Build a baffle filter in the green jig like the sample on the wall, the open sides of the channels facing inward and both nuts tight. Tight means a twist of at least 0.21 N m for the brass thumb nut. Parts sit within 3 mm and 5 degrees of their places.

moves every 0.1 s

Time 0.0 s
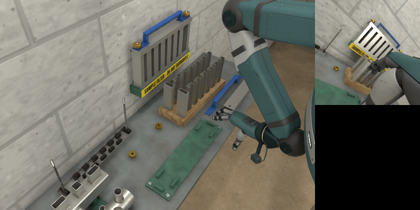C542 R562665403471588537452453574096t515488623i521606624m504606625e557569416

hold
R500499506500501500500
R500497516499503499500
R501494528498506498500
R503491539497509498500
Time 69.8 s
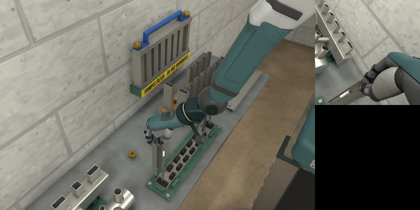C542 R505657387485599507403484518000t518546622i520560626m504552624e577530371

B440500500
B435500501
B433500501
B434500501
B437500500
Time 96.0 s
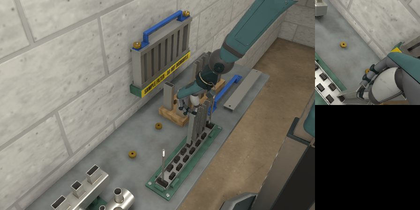C542 R533664422516598487412520543000t515534625i521546619m504544616e595531403

R500505500
R500505500
R500505500
R500505500
R500504500
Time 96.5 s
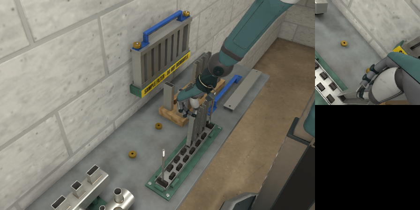C542 R533667422516598487412520543000t515534625i521546619m504544616e593533404

R500504500
R500505500
R500505500
R500505500
R500504500
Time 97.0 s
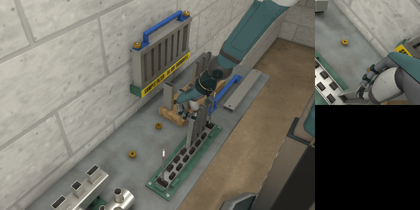C542 R533669422516598487412520543000t515534625i521546619m504544616e591535405

hold
hold
Rt500494500i500502502m499504504
Rt502494499m498506504
Rt504496499i501503502m498508505
Rt502493499m499505503
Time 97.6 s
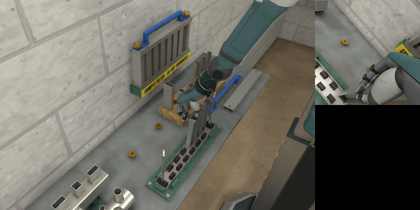C542 R533669422516598487412520543005t517530625i522549621m503550620e591535405

Rt499490500i500501500m500501502
Rt497490500i500499500m500498501
Ri500499499
hold
Rt499499500
hold
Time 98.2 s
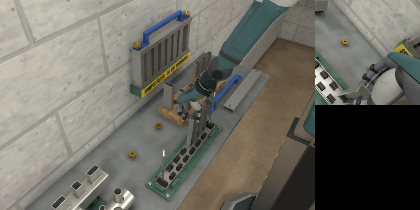C542 R533669422516598487412520543016t515519624i522549621m502549622e591535405

hold
R500490500
R500481501
R498479506500501501500t500501500
R494481512501502502500
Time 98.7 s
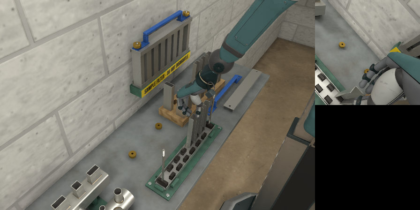C542 R533663424515598487412519544015t515519624i522549621m502549622e595532404

R488483522502503503500t500503500i499500501m501500500
R484482532502504504500t500503500i499499501
R482481541503506505500t500503500i499499501
R482480545503506505500t500502500i500501501m501501500
R483482544503505505500t500502500i500501501
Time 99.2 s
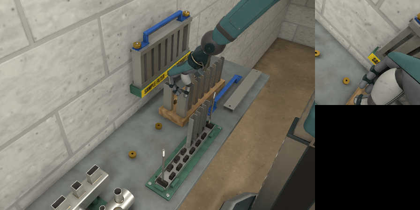C542 R524654440507599490415511551012t515522624i521548622m504550622e598531408

R484485540503504504500
R480493534502503503500
R477502526
R478510519501501501500
R482513512501500501500
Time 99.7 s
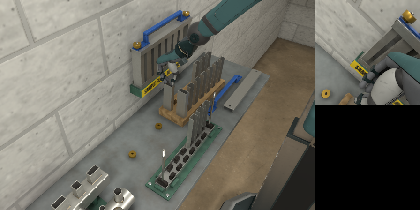C542 R512653457503600493417506556012t515523624i521549623m504550622e593537414

R490517506
R497519502
R500514500
hold
hold
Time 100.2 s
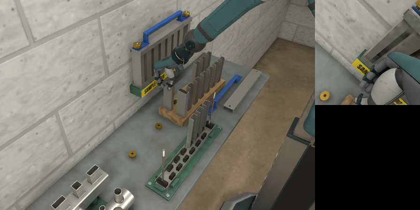C542 R511659458503600493417506555012t515523624i521549623m504550622e589542417

hold
hold
B493500500
B481500500
B467500500
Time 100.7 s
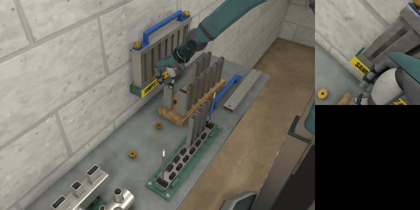C542 R513659461503600494417506555012t515523624i521549623m504550622e591542419

B456500500
B446500500
B439500500
B435500500
B434500500
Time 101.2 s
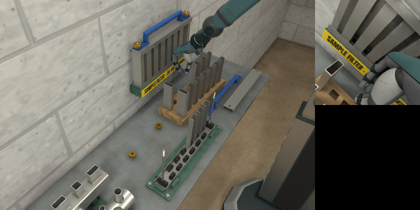C542 R531659486502600494417506555012t515523624i521549623m504550622e607542442

B437500499
B443500499
B452500500
B462500500
B475500500
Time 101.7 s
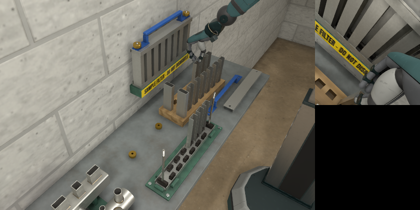C542 R546659507502600493417506555012t515523624i521549623m504550622e623542465

B488500500
hold
hold
hold
hold
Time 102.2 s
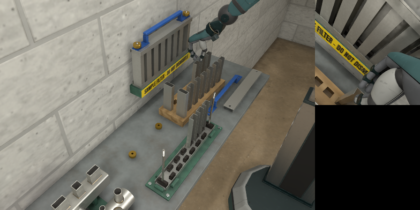C542 R547659508502600494417506555012t515523624i521549623m504550622e625542467

hold
hold
R497506505
R496511511
R496516511501500499500
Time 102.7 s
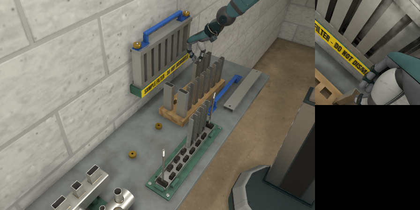C542 R546662511503600494417506556012t515523624i521549623m504550622e624544469

R498519506
R499521502
R500520500
R500513500
hold
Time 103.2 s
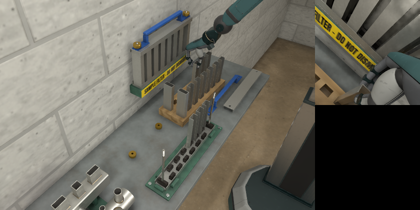C542 R545670512503600494417506555012t515523624i521549623m504550622e620550471

hold
hold
hold
R500500500500500500500t500508500i500497498m501494496
Rt498505501m501492495
Rt498505501i499497498m500493495
